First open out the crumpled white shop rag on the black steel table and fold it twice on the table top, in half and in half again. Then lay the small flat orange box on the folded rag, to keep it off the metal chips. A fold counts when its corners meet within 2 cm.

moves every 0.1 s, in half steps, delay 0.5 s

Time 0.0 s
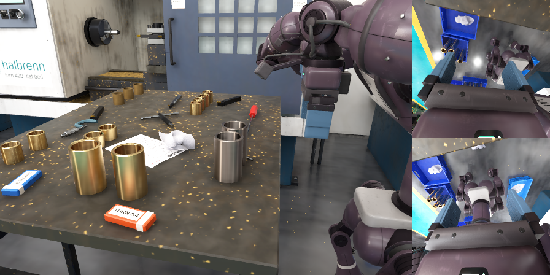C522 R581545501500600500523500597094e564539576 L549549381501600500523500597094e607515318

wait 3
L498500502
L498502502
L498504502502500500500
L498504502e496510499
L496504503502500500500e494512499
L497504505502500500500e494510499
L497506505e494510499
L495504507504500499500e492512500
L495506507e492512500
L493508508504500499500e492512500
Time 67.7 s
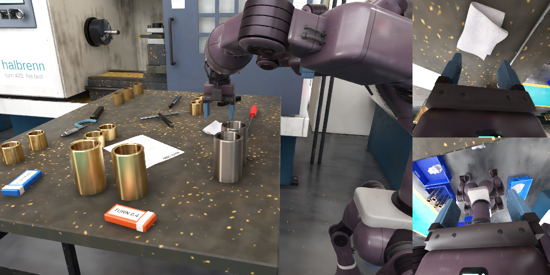C522 R581545501500600500523500597094e564539576 L508575486500600500597500477086e527503406

L500500500
hold
L501512494500506500460
L504530481498516498460
L508546470497524495460e496518482
L509552465497530495500
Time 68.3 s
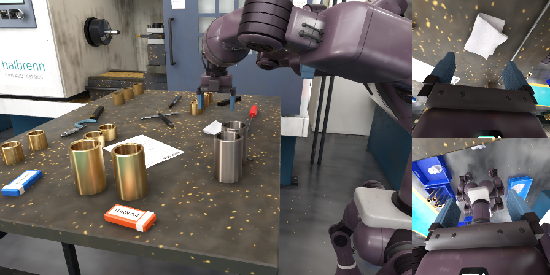C522 R581545501500600500523500597094e564539576 L506572488500600500597500477094e527502407

L508548470499528494460
L505542476499518496460
L503536487500510498471
L503532495
L502530498500502500500
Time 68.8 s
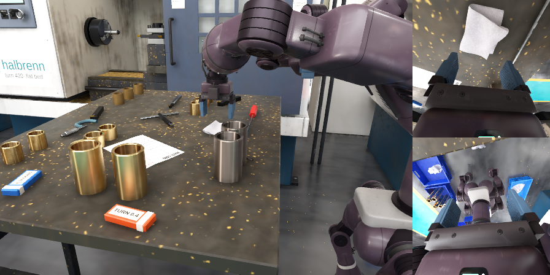C522 R581545501500600500523500597094e564539576 L508580483503600498592497462070e526506404

L500530498
L500524500e498508509
hold
hold
hold
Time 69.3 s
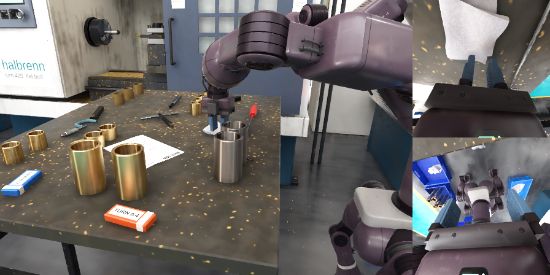C522 R581545501500600500523500597094e564539576 L509589480504600498588495453026e525512402

hold
L500502500500500500492
hold
hold
L500502498498500498500
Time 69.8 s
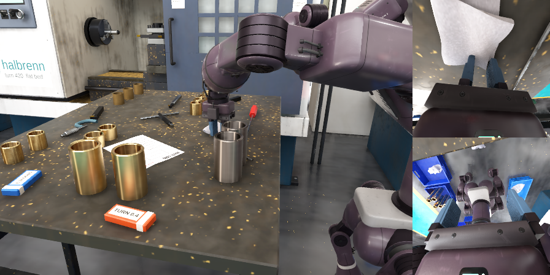C522 R581545501500600500523500597094e564539576 L509592480504600498588495453026e525512403

L500502498498500498497
hold
L498502500500500500494
L495502503
L491502504500500500495
L489504506500500500495
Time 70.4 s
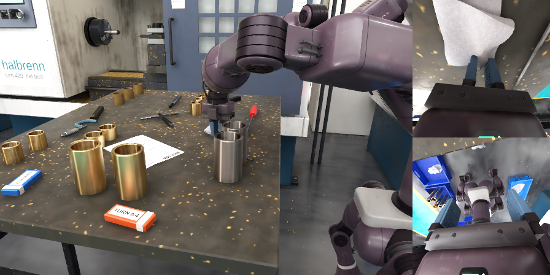C522 R581545501500600500523500597094e564539576 L509592480505600498588495453016e525512403

L491502506
L493502504
L493504504
hold
hold
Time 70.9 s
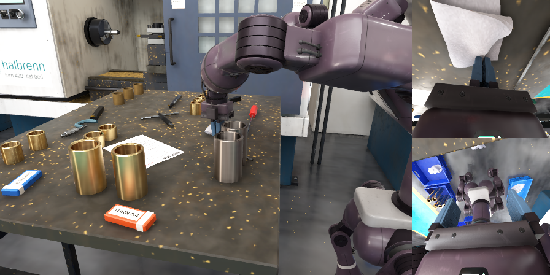C522 R581545501500600500523500597094e564539576 L507592480505600498588495453003e525513403

hold
L502494502501496506500
L507488505504494509500
L514490507504488507500
L519494510500484502500
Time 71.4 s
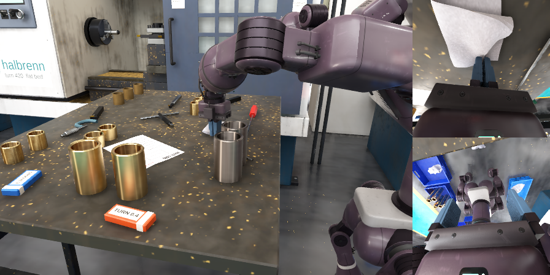C522 R581545501500600500523500597094e564539576 L506592481505600498588495453003e525513404

L521500512500482500500
L521500512500484500500
L513500505500490500500
hold
L500502500
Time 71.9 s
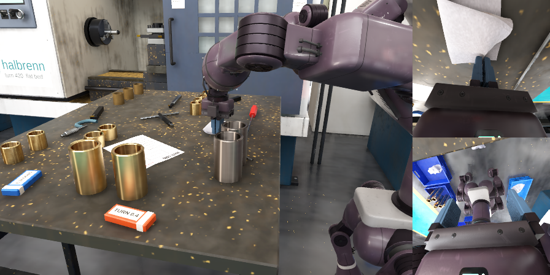C522 R581545501500600500523500597094e564539576 L508590482500600500592500460003e525511404

hold
hold
L507500503500496500500e501492506
L513504505500492500500
L513508505499492494500
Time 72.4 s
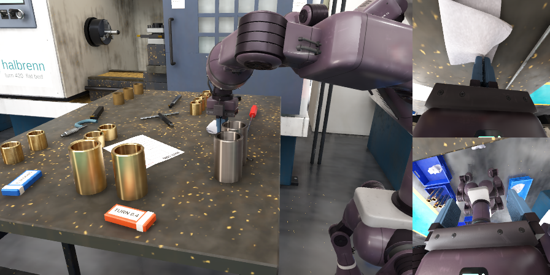C522 R581545501500600500523500597094e564539576 L511590484500600500594500467003e525511405

L508510500498494490510
L502508500498498492500
hold
hold
L500502500
